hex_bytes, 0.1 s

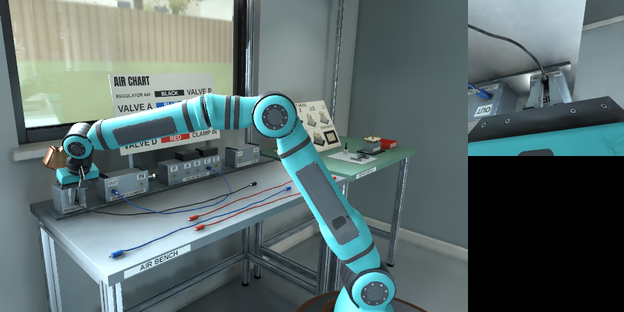R -496 424 1069, -29 91 29, -72 0 -70, 13. Camera 483, 0 25 97, 100 -1 0

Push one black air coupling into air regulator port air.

80B8057FD800800800C48
